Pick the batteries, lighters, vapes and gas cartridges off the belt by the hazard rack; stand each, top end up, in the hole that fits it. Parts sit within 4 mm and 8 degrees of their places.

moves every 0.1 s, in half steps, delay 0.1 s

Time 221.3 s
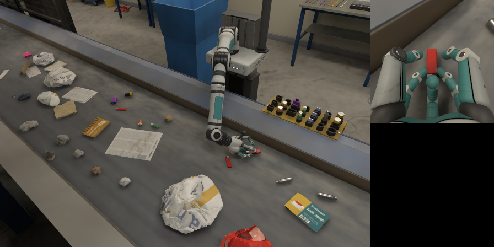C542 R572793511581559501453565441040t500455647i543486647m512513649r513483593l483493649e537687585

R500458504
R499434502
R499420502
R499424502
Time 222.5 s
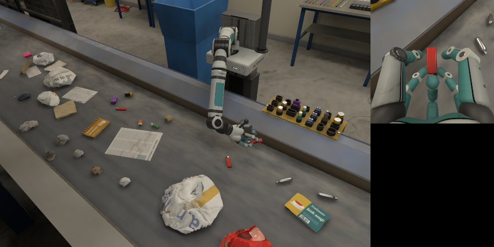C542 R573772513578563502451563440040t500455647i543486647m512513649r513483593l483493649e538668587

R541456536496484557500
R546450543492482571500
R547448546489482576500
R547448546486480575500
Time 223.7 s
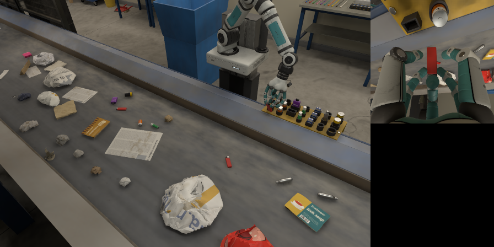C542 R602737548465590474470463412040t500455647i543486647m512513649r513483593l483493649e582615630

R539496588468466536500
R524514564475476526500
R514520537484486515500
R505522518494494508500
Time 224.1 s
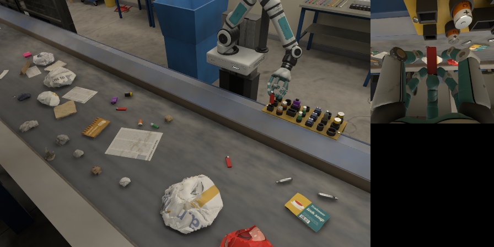C542 R611734566452567444506439421040t500455647i543486647m512513649r513483593l483493649e590612642

R499520506
R497512501
hold
hold
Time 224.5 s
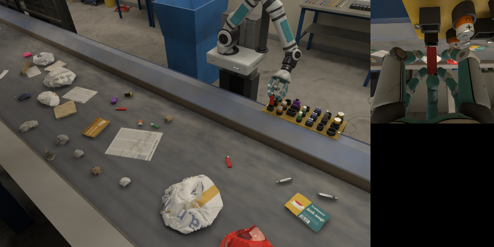C542 R611737567451565442509438422040t500455647i543486647m512513649r513483593l483493649e594615642

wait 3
R496500500
hold
hold
R498500499
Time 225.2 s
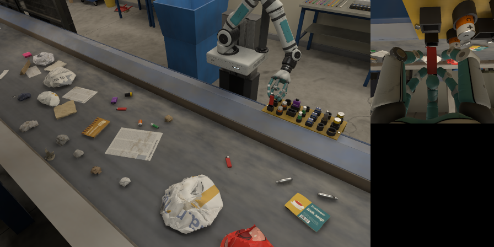C542 R611738567451566442508438422040t500455647i543486647m512513649r513483593l483493649e594615641

hold
Rt500508500i492503500
Rt500514500
Ri491503500
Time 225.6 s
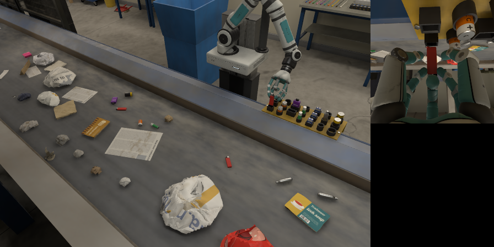C542 R611738567451566442508438422038t500457647i541487647m512513649r513483593l483493649e594615641

Ri492503500
hold
hold
hold
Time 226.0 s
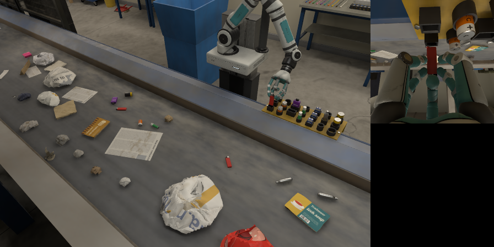C542 R611738567451566442508438422030t500469647i530491647m512513649r513483593l483493649e594615641

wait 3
R499504502495498502500
R500510504491498505500
R499510502494500504500
R497506501
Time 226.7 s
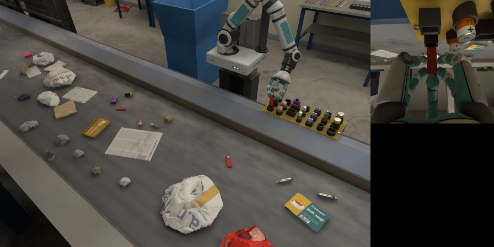C542 R611739567451563440510436424030t500469647i529491647m512513649r513483593l483493649e596616641

R497506501
R497510501
R497518501
R497522501
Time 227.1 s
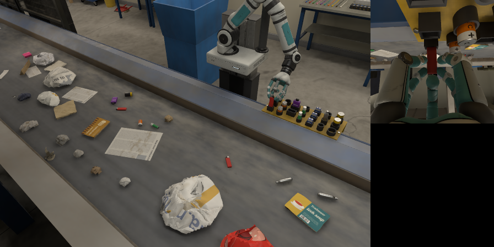C542 R611741567450562440510435425030t500469647i529491647m512513649r513483593l483493649e597617640

R497524501
R497524501
R497518501
R500510500
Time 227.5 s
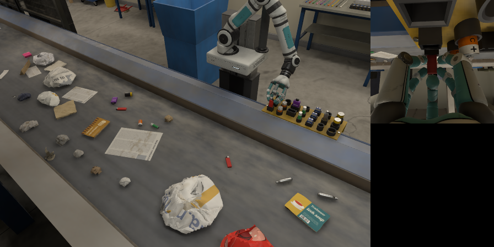C542 R611746567450562440510435425030t500469647i529491647m512513649r513483593l483493649e600620637

hold
hold
hold
Rm504505500l493498501
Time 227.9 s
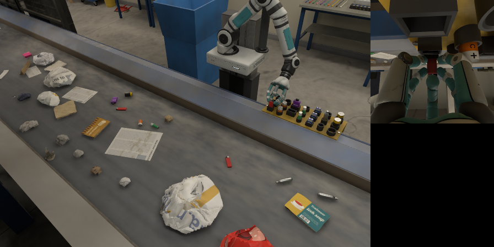C542 R611748567450562440510435425030t500469647i529491647m512513649r513483593l483493649e601621637

Rl494498500
Rm504505500l494498500
Rm503506500l496499499
Rm501504499
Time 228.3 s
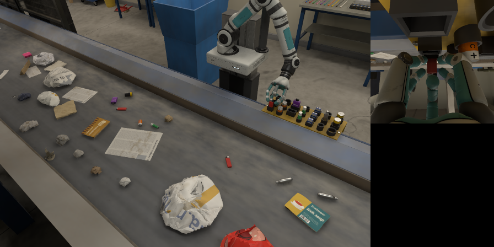C542 R611748567450562440510435425034t500469647i529491647m516518649r513483593l477491649e601621637

Rl498500499
Rm499501499l499501499
Rl500501499
Rm500501499l500500499
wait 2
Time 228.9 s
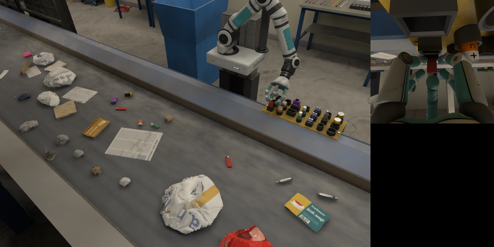C542 R611748567450562440510435425036t500469647i529491647m516521647r513483593l476492647e601621637

R497474501
R497446501
R495426502
R490424502500504500500
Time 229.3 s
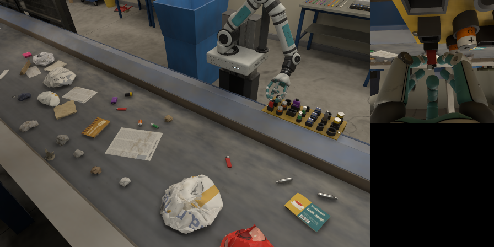C542 R611742567450562439510435425036t500469647i529491647m516522647r513483593l475492647e598618639

R479442503501510498500
R462468507503520497500
R426490513508538493500
R395502518509554489500
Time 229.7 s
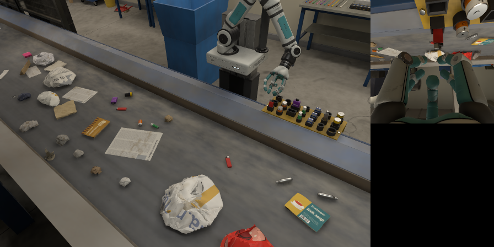C542 R605730568445564447500436423036t500469647i529491647m516522647r513483593l475492647e590612644

R376512523509560484500
R370520525508562482500
R369522528506562481500
R372522530505562480500
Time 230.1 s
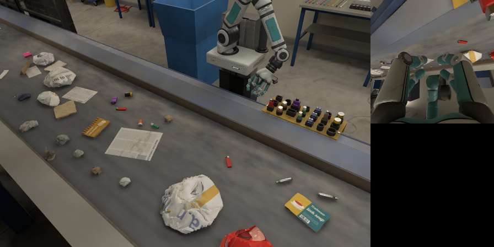C542 R578734574437575478458444428036t500469647i529491647m516522647r513483593l475492647e580609641

R373522532503562479500
R373522532500560480500
R372522534498558481500
R373520537497558483500
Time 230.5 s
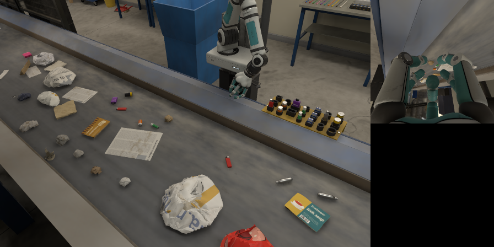C542 R554739580445583504426453451036t500469647i529491647m516522647r513483593l475492647e568608639

R377520539494556484500
R379520539492554483500
R382520541491552485500
R384518542490552489500
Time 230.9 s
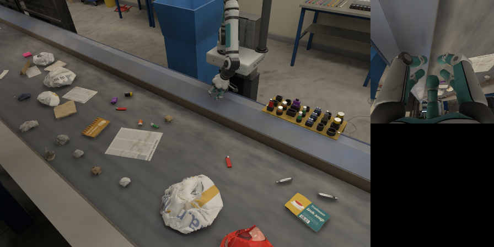C542 R528744589462590521407464489036t500469647i529491647m516522647r513483593l475492647e555607639

R384520542487552490500
R383520546487552490500
R381520549486552492500
R379520553484552493500
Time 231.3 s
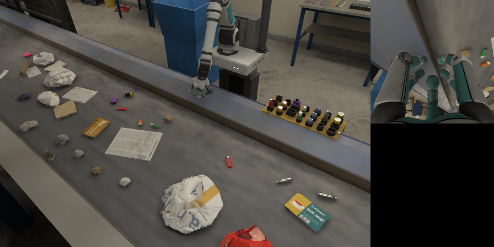C542 R500749599483596524409475534036t500469647i529491647m516522647r513483593l475492647e541608639

R380520555483554494500
R380520557482554496500
R381522560484554497500
R382522561483554499500
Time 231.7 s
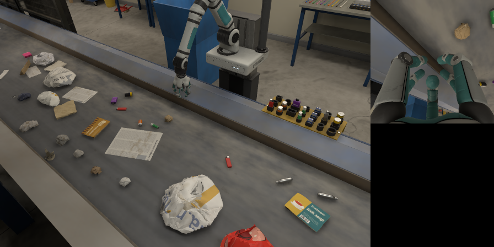C542 R474754611497599515431487571036t500469647i529491647m516522647r513483593l475492647e525612642

R383522563481554502500
R383522563482554505500
R386522567482554505500
R388522568481554507500
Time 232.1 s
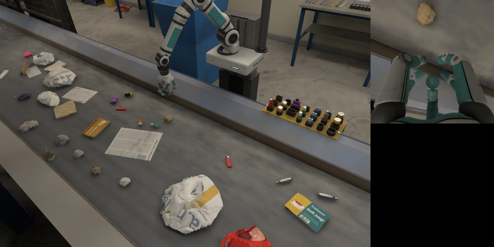C542 R448760624500600503466498594036t500469647i529491647m516522647r513483593l475492647e510618649

R390522569482554511500
R392522569483554514500
R393522572483556514500
R394522573484556515500
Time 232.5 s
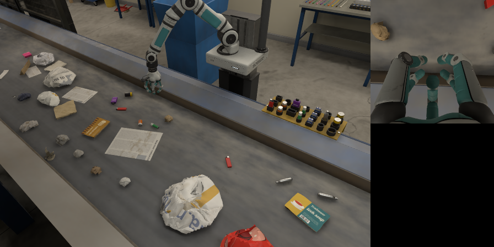C542 R424765639492599490506510599036t500469647i529491647m516522647r513483593l475492647e497625658

R396522574487554518500
R396522574488554521500
R398522575490556522500
R403522574493556521500
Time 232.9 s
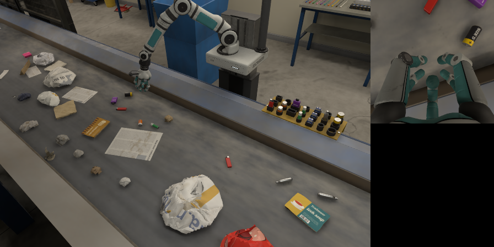C542 R400770656474596487544523587036t500469647i529491647m516522647r513483593l475492647e487634667

R416520565496550518500
R432516553497540516500
R450510537499530513500
R470506524501520507500
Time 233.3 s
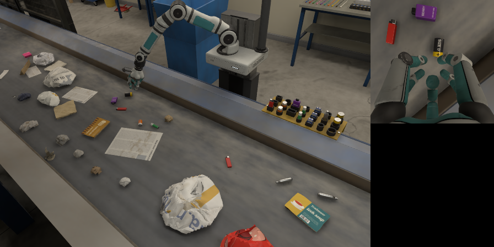C542 R384774669462592494566532568036t500469647i529491647m516522647r513483593l475492647e480644672

R487502509
R497498501501502503500
hold
hold
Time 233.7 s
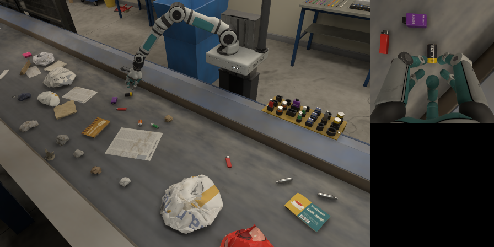C542 R379775673458591498571534562036t500469647i529491647m516522647r513483593l475492647e479647673

hold
hold
R505496498
R508496497
hold
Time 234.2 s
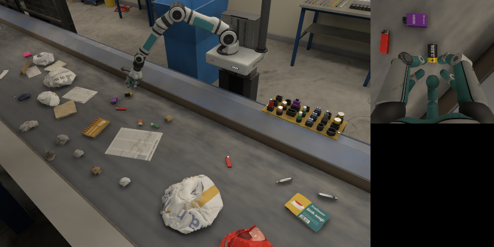C542 R380775673458591498571534562036t500469647i529491647m516522647r513483593l475492647e479647673

hold
hold
Rt500484500i510496500m503505500l494498500
hold
Ri511496500
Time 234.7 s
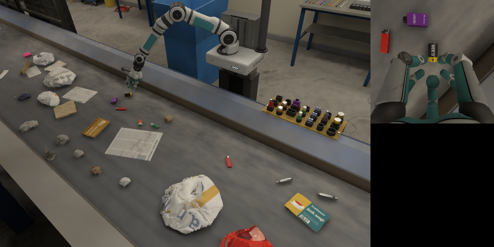C542 R380775672458591498571534562040t500465647i531490647m517523647r513483593l474491647e479646672

Ri509497500
hold
hold
hold
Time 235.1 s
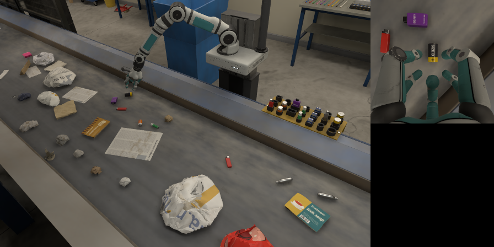C542 R380775672458591498571534562051t500454647i543486647m519526647r513483593l470490647e479646672

hold
hold
R487516501
R473534501
R469548501
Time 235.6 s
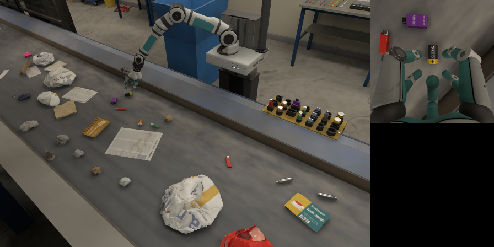C542 R378777672458591498571534562051t500453647i545485647m519526647r513483593l469490647e478648672

R473550501499502502500
R487548501
R498536499
R503522499
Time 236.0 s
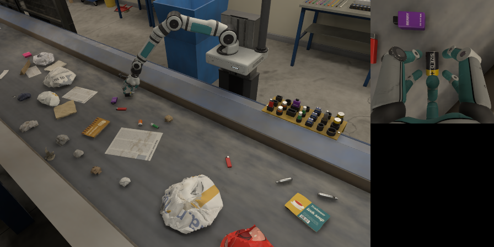C542 R373788673458591498571534561051t500453647i545485647m519526647r513483593l469490647e473660673

R503512499
R502506501500500500500
hold
hold
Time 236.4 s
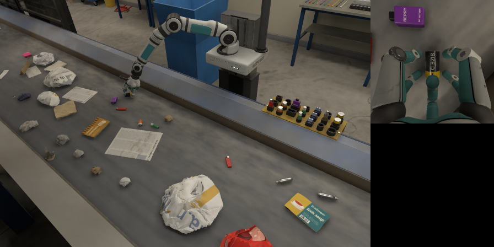C542 R373791672458591498571534561051t500453647i545485647m519526647r513483593l469490647e472663672

hold
hold
hold
R504496502
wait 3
Rm497495501l505502501
hold
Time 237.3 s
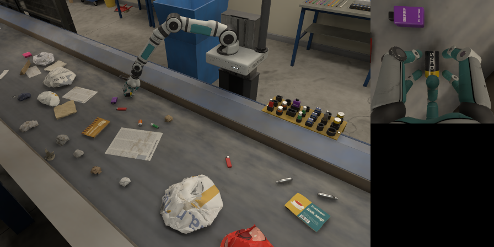C542 R373791673458591498571534561051t500453647i545485647m519526647r513483593l469490647e472663673

Rm497495501l505502501
Rm497495501l505502501
Rm497496501l505502501
Rm496496501l506502500
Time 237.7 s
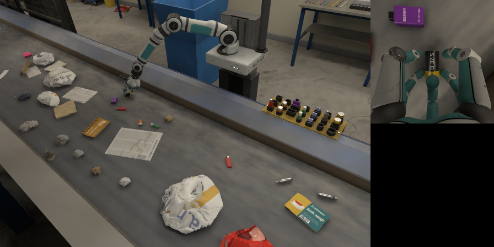C542 R373791673458591498571534561046t500453647i545485647m515520649r513483593l475492649e472663673

Rm495494499l508503499
Rm495493498l509503498
Rm494492497l509503497
hold
Rm493494497
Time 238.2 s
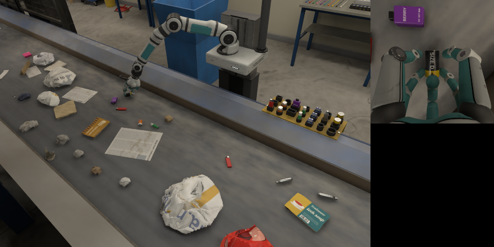C542 R373791673458591498571534561044t500454647i545485647m514518650r513483593l478492650e472663673

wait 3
R500498500
R496490500501500498500
R489476500500500496500
R478466499500500496500
R472462498501500494500
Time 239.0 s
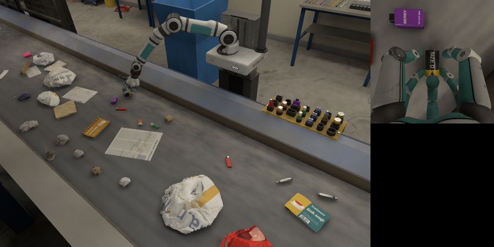C542 R371789673460591498572533561044t500454647i545485647m514518650r513483593l478492650e472663673

R468470499499500493500
R463476499501500494500
R468486499500500496500
R474488499499500497500
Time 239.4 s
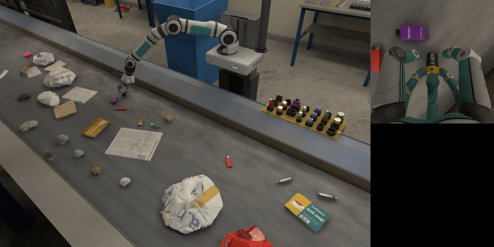C542 R364783672464593499573529561044t500454647i545485647m514518650r513483593l478492650e471667672

R487472501501500498500
R496448500
R501424498
R504416500
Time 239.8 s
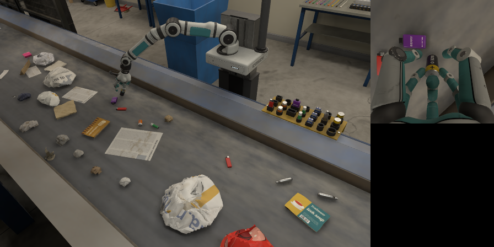C542 R360778672466594499574527562044t500454647i545485647m514518650r513483593l479492650e470668672

R504426500
R502442501
R502468501
hold
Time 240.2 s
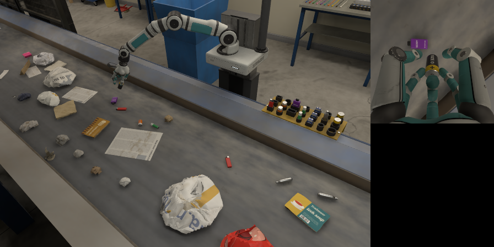C542 R360763672466594499574528562044t500454647i545485647m514518650r513483593l479492650e473659672

hold
R523492484499496497500
R544486465501490494500
R566480447500486489500
